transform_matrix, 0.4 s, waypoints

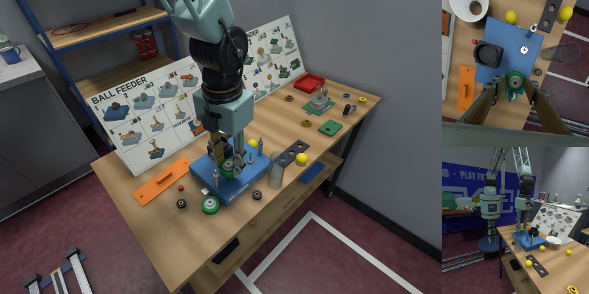R 809 68 117, 0 0 -100, 16 -99 0, 53. Base. Camera 525 -275 626, 44 57 -70, 74 -67 -8
matrix: 0.987 0.160 -0.003 0.809 0.160 -0.987 -0.001 0.068 -0.004 0.001 -1.000 0.117; gripper: 0.053
base: 0.000 0.000 0.000

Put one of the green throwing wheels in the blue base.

matrix: 0.987 0.160 -0.001 0.810 0.160 -0.987 -0.001 0.068 -0.002 0.001 -1.000 0.091; gripper: 0.043
